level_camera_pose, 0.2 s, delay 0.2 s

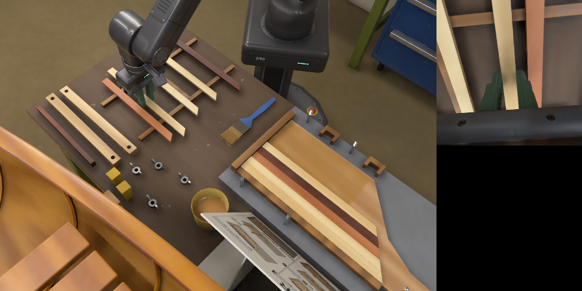R -173 821 650, 0 100 0, -70 0 -72, 18. Base. Camera 846, 2 85 53, 100 -2 0
R457705412500600500430500428018 B500500500

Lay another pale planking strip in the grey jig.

R467694407499600499430498428000
